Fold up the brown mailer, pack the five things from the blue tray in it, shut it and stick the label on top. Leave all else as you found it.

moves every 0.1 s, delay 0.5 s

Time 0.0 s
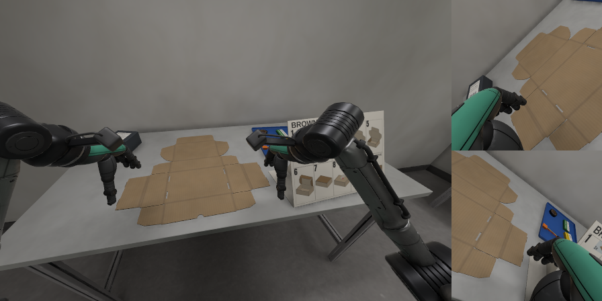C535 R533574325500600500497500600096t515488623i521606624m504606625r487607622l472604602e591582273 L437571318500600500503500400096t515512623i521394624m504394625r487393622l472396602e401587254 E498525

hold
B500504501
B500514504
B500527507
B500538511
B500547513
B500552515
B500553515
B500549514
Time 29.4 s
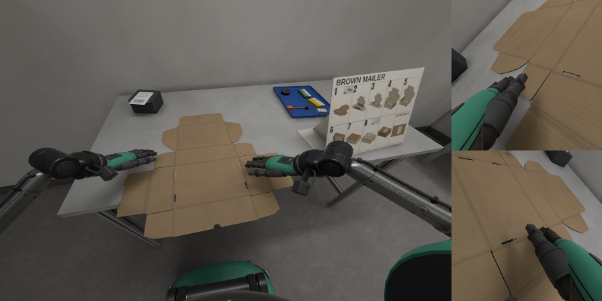C549 R539613312500600493428505569029t556604575i526643597m504652604r482645598l461620588e620568245 L427615320507600496469498405029t556396574i527356597m504347602r482355597l461379588e389579220 E492540

R495509477504483507500e500499485 L483511520510514496500
R496510478504483507500 L483511520510514496500
R497516481504485505500 L482512521510514496500
R497522485504488504500 L483510522510514496500
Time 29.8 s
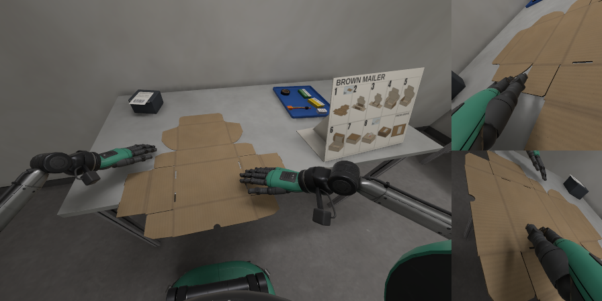C549 R537617302491600499413492549030t556604575i526643597m504654601r482645598l461620588e624561237 L420620329515599507450514414029t556396574i527356597m504347602r482355597l460379588e390580223 E492540

R499526491502493503500 L486509519509512496500
R500525496501497501500 L490508516507510497500
R500516498m501499502 L504504514504506499500
R500506499r500499501 L518500514
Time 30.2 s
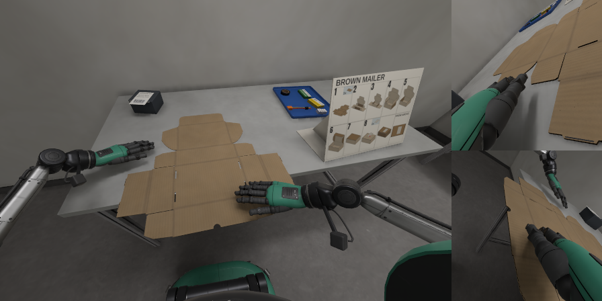C549 R535621293481598503405481525030t556604575i526643597m504653601r482645598l461620588e624560231 L413625338524596517435529429029t556396574i527356597m504347602r482355597l460379588e394584231 E492540

Rr500499500l499503496 L528499515
L531498517
Rl499502496 L530498516
Rl499502496 L524498514
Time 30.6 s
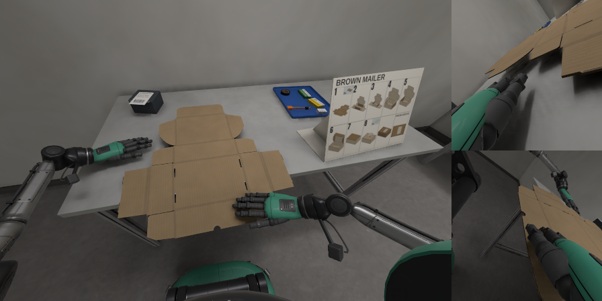C549 R534632290478597504404477516030t556604575i526643597m504654601r482646597l461621588e623564229 L409628346533591524427541445029t556396574i527356597m504347602r482355597l460379588e399584246 E492540

Rl499502496 L514500507
Rr500499502l499502495 L504500502
Rl499502495
Rl500502495
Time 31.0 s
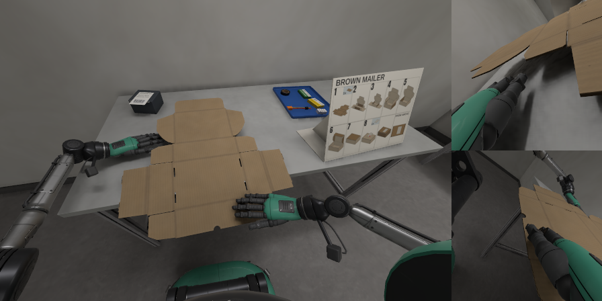C549 R534632290478597505404477516030t556604575i526643597m505653602r482646596l460621587e622565229 L421628353533591524426540446029t556396574i527356597m504347602r482355597l460379588e404585251 E492540

R499499501499501500500m499500500r500498503l500499500
R493489503499506500500l501500500
R484480507500510501500r500498502l500500501
R474481517500509501500r500497502
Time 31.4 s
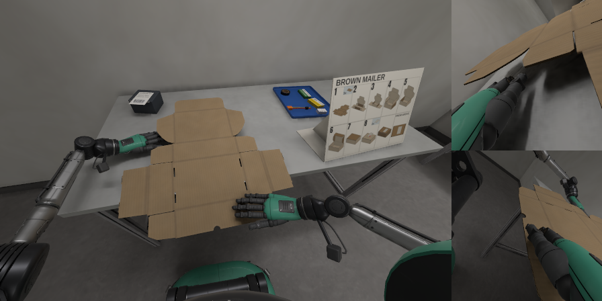C549 R534632290478597504404477516030t556604575i526643597m505653602r482646596l460622587e622565229 L425628356532592524426540446029t556396574i527356597m504347602r482355597l460379588e406585253 E492540

R467487527500507500500m501500500r500500499 Lm500499500
R464493536500504499500
R464497539500503500500r500502498e463548530
R465499537e461542530
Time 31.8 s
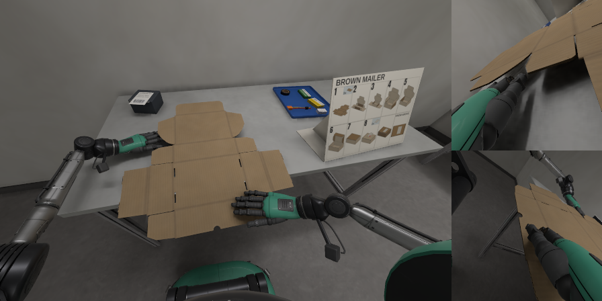C549 R533630290477597505405477519030t556604575i526643597m504653602r483645597l460622585e622564229 L425628356533591524426540446029t556396574i527356597m504347602r482355597l460379588e406585253 E492540

R469503531501501500500e464531527 L500499500
R479510520
R491517508 L500499501
R499522502m499498502 L501503505504503501500
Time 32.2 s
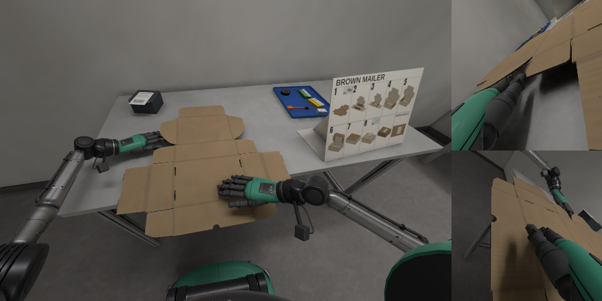C549 R518625303479597507407478530030t556604575i526643597m505653602r483644598l460623585e616576237 L425628356532592524426540446030t556396574i527356597m504346602r482355597l460379588e406585253 E492540

R501523500r499499502 L501504510509507501500
R502519499498500497500i500498502 L500499512513510501500
Ri500496506m498496506l500501499 L499491511514511502500i501498498
Ri500494508m498494508 L498485510515511502500i501498497
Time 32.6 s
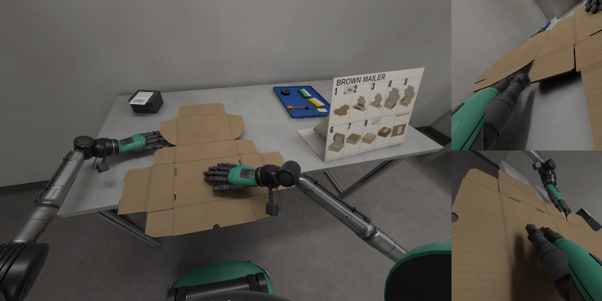C549 R508626313479597507408477531030t556604575i526643597m505655600r483645596l460623585e602590247 L425628356532592524426540446029t556396574i527357597m504346602r482355597l460379588e406585253 E492540

Rr499495507l500500499 L498482510515511501500i501498497m500499499
R501512499i500494508m498490512r499494508l500499501 L499478507515511501500i501498497
Rt499500500i500494508r499494508l500500499 L499474504515511501500m500499498
Ri500493509r499493508l500498502 L500472500515511501500m501498498
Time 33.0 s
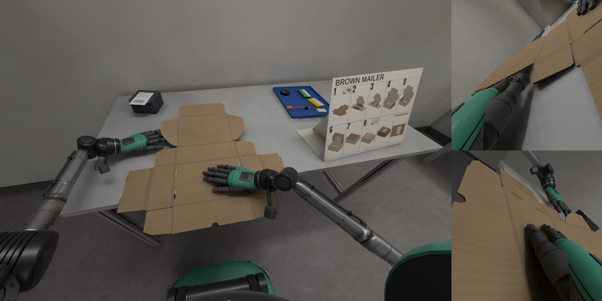C549 R507631315474596510409472531035t556604574i527648591m505659594r483650592l460624584e601591246 L425628360534588533420545460029t556396574i526358598m504347602r482355597l460379588e409584258 E492540

Ri500492509m498490512r499493508l500499501 L501471497515511501500i500497496
Ri500492510m498489513 L504468492514511502500m501500499
Rt501500500i501491510m498488514r499492509l500499501 L506466487513511502500e490502488
Ri500490511m498487514r499490510l500500501 L508467477511512501500i499497497e487505482
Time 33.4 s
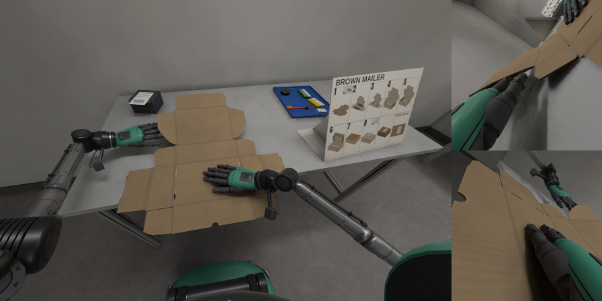C549 R507631315473596511409471530035t556604574i527648591m505659595r483649592l460624584e601591246 L425619364538580546414549484029t556396574i527358598m504346602r482355597l460379588e410580264 E492540

Rm498486515r499490510 L509471468508511501500m499500500e487508476
Ri500489511m497485515r499490510 L510478461501509501500
Ri500489511m497485515l500500499 L510485457494506501500i501496495
Ri500489511m498485515r499491509l500501498 L508493456487503502500i502496495
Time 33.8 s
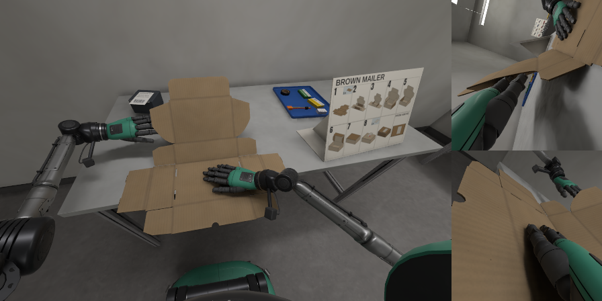C549 R507631315472595511409470530034t555604574i527647593m505658596r482648594l460623585e601591246 L426606362543571556412547509029t556396574i527359598m505346602r482355597l460379588e408580263 E492540

Rm498485515r500491509 L507497459483501503500
Ri501489511r500490510l500501498 L506499463482499503500
Rm498484516 L506501467482498503500
Ri501489512 L505502471482497502500i503499499
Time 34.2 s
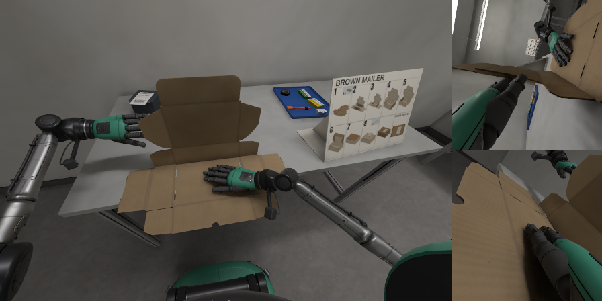C549 R506630315472595511410470530031t556604574i527645595m504656599r482646596l460623585e601591246 L431595347549568555413543524029t556396574i525357598m504347601r482355597l460379588e402583253 E492540

Ri501488512m498483516r500490510 L504502474482495502500
Rm498483516 L503503474482495503500i503500500e487491480
Rm498483516r500490510l499502498 L504506472482495502500i502501501
Rm498483516 L505512470483494501500
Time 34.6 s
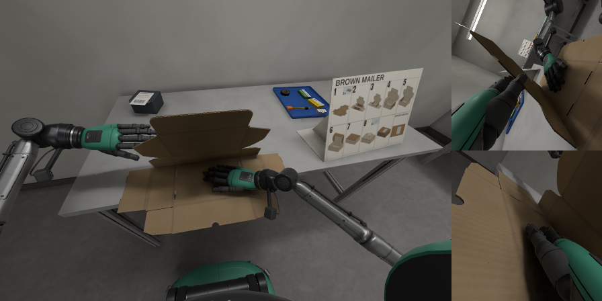C549 R506630315472595511410470530031t556604574i526644595m504655599r482645597l461622587e601591246 L433594329545581538411544513031t556396574i526355594m504347602r482355597l460379588e396584240 E492540

Rl499502497 L506518467484494501500i502501502
Rm498483516r500491509l500502497 L508521465484494500500i502502502
Rl500501499 L509522466484494500500
Rr501492509l500499500 L508521469486495500500i502503503
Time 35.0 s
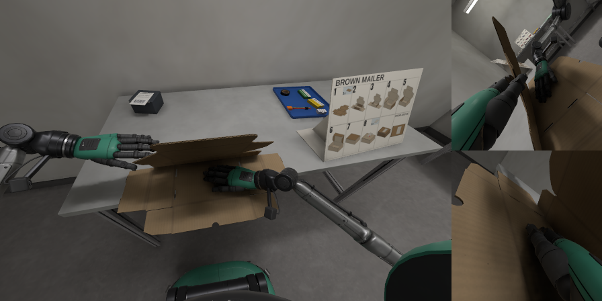C549 R506630315471595511410469530030t556604574i527643597m504654601r482644598l461621588e601591246 L435595316540590518409541495031t556396574i527354594m504347602r482355597l460379588e392582231 E492540

Ri501490510r501493508l500499501 L506516476489496500500
L502504497498500501500t498499499i504503504
Rm498482516r500493507 L498491519507505501500i505503504m501501501
L494482534514507501500i504504505m501500501
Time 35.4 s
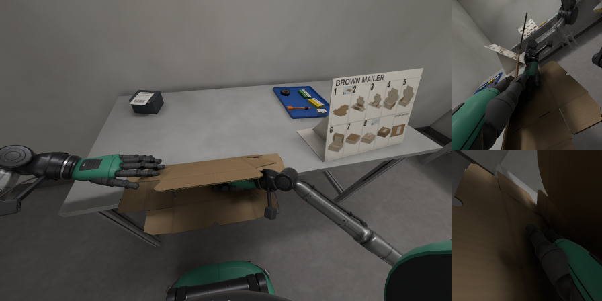C548 R506630316471595512410469530030t556604574i527643597m504654601r482644598l460624584e601591246 L438602301539592500411538476031t556397575i527355595m504347602r482355597l460379588e389580219 E492540

L491477541517508502500
L491477541517508501500t499500501i499501501
L492481540517507500500t498500502i498499499
Rm498482517 L493489537517505499500t498500503i498498498m500500499
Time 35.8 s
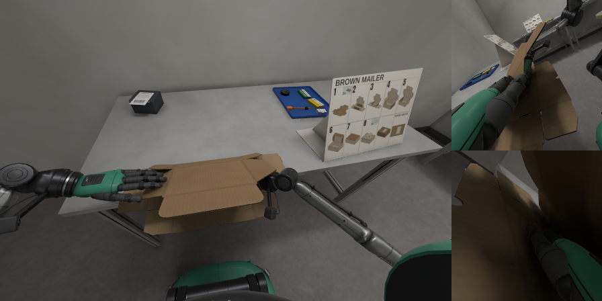C548 R506630316471595512410469530030t556604574i527643597m505654601r482645598l460623585e601591246 L439606295540591494412536469030t555396574i526355595m504347601r482355597l460379588e389579211 E492540

Ri501490510r500494506 L493495534518505498500t496500502
Rm498481517 L493498532518505498500t498500501m500500499
Rm497482516 L494498531518504498500i500499499
Rm497481517 L493499532518504497500t499499500m500500501
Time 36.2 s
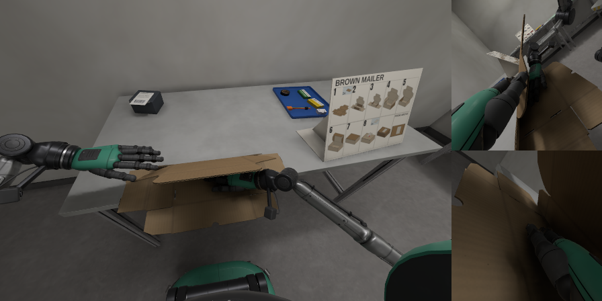C548 R506630316472595512410469530030t556604574i527643597m504654601r482644598l460623585e601591246 L436596311540591510409541489029t560397572i529358599m505346602r482355597l460379588e390580225 E492540

L491500534518504497500t501500499i500499499
Ri500490509 L486502539517502497500i500501500
L479504543516499497500t501500500i500501501
Rm498480517r500494506 L472509542512497498500t499499500i500500499m500500499
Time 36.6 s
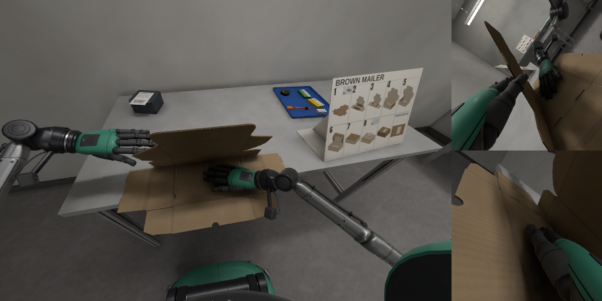C548 R506630316471595512410469530030t556604574i527643597m505654601r482644598l460623585e601591246 L433594325544585530411544507030t555396575i527356596m505347601r482355597l460379588e393582235 E492540

L467513537507495499500i500500501
Ri500490510r500494505 L468514529503495500500t501500500m500500499
L474512520501495500500t498499500i500501501
Rr500495505 L484507511t501500500m500500501
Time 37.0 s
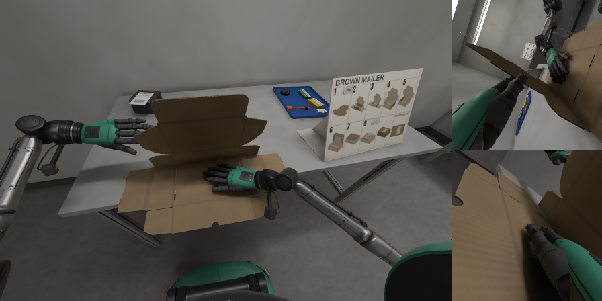C548 R506630316471595512410469530030t556604574i527643597m504654601r482644598l460623585e601591246 L428593340550572548413545522030t556396574i526356596m505346602r482355597l460379587e398583246 E492540

Lt498499500
L499501502
Lt497499500
Rr501494506 Lm500499499
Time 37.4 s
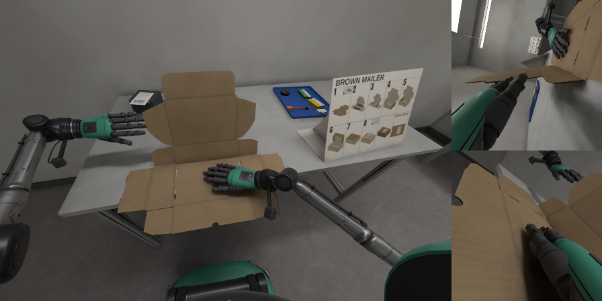C549 R506630316471595512410469530030t556604574i527643597m504654601r482644598l460623585e601591246 L415598354549566558413545522030t556396574i526356597m505347602r482355597l460379587e402577259 E492540

Ri501490510m497479518 Lt501501500
R505517498495499491500r501494507 L500501501498499500500t502501500m500499498
R505517501495495491500 L500502498494498501500l500499499
R505517505495490491500 L500504494489496502500l500500499
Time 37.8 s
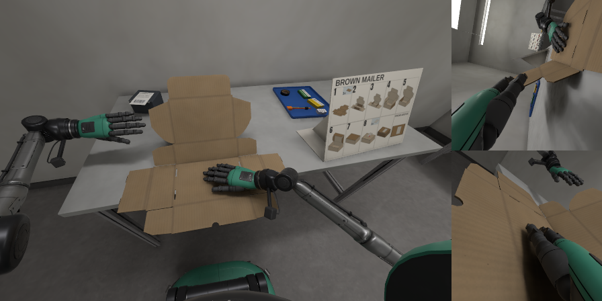C548 R506630316471595511410469530030t556604574i527643597m504654601r482644598l460623585e601591246 L413599356547566559413545520029t555396574i526357597m504347602r482355597l460378587e402575262 E492540

R506517508495485491500m498479518r500495505 L500504491486494502500m500499498
R505517510496482490500i500491509 L500504490484494502500l500499498e490502486
R504517511496481490500 L499504490483493502500
R503517511496481490500r501496504 L498505489482493502500l500499499
R503517510496481490500m501480518 L499505489482493502500
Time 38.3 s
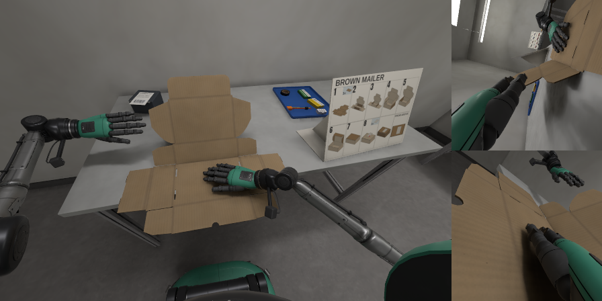C548 R506630316471595511409469528030t556604574i527643597m504654601r482644598l460623585e601591247 L413599355546568557412545517029t555396574i526357597m504347603r482355597l460378587e401575261 E492540

R502517509496482489500m502480518r501497504 L499505489483494502500
R502517508497484489500r501497503 L499505490483494502500
R502517506498486489500m504480518 L499506489482493502500
R502517502499491489500r501497503 L499505489482493502500
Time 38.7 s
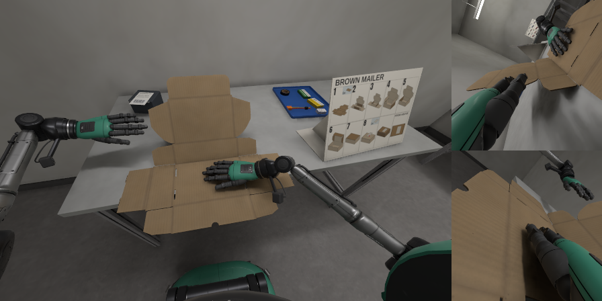C549 R507629321470595506405469506029t556604574i527643597m502653602r482643599l460623585e598590256 L412601350538581544410543499028t555396574i526357597m505349605r482355597l460377585e397576255 E492540

L499506489483494502500
Rm506479518 L499505489483494502500
L498506489483493503500
Rm507479518 L499506490483493503500
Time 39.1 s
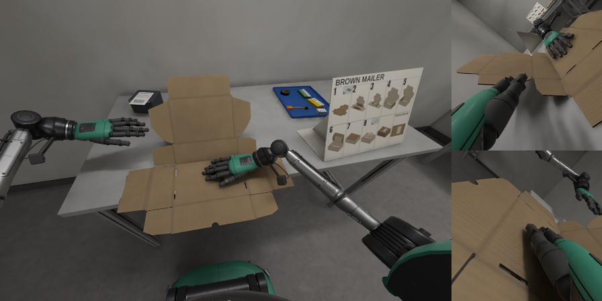C549 R507629326469595498406469484030t556604574i527643597m500653602r482644598l460623585e591590266 L412603344532591525410538479028t555396574i526357597m505349605r482355597l460377585e395576252 E492540

Rr500497503 L499506490482494502500
Rm508479518 L499506490482494502500
Rr500498503 L498506490483493502500
Rm509479519 L498506490483493503500
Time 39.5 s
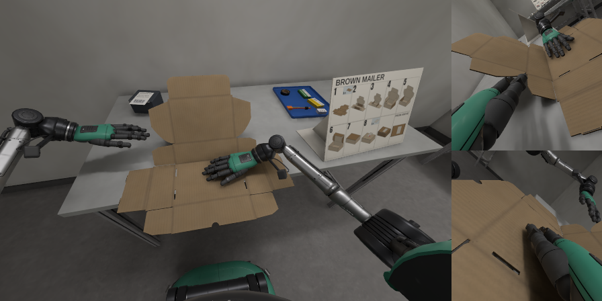C549 R508629327469595496407469478030t556604574i527644597m499654601r483644598l460623585e589590269 L412605338528596504412527462028t555396574i526357597m505349605r482355597l460377585e393574250 E492540

Rm509479519 L499506489483493503500
Ri499491510m510478519r500498502 L503506489483494502500
R501517495500497490500m511478519r500497503 L508505490484494502500
Ri498490510r499498502 L523502494490496501500
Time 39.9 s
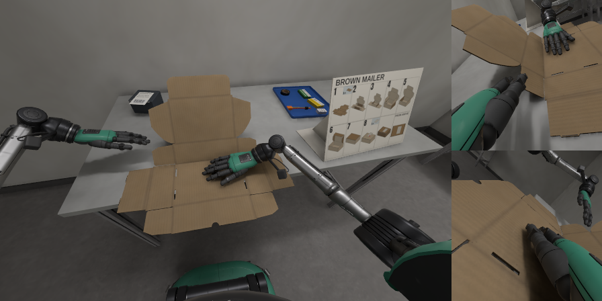C549 R508629327470595496407469479030t556604574i527644597m500654601r483644598l460623585e589590269 L411607332525595482415512448028t555396574i526357597m505349605r482355597l460377585e392573251 E492540

Ri498491509m512478519 L535498495
R502516495i498491509r499497503 L531489485e493503483
Rm512478518 L521481474500499498500m500497497
Ri497491509r499497503 L522482471501496495500m501497496
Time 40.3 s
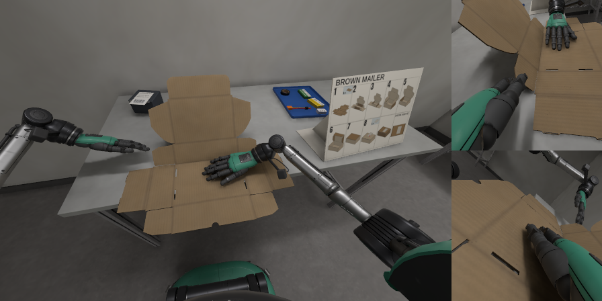C549 R508630327470595496407469479030t556604574i528644597m501654601r483645598l460623585e589590269 L411609326524589461421495439028t555396574i526357597m505349605r482355597l460377585e392572251 E492540

Rm513477518 L529489475502494492500
Rm513477518 L535498480503491490500m502498497
Ri497491508 L538506483504488489500m504498496
L539513485504486490500m505497495
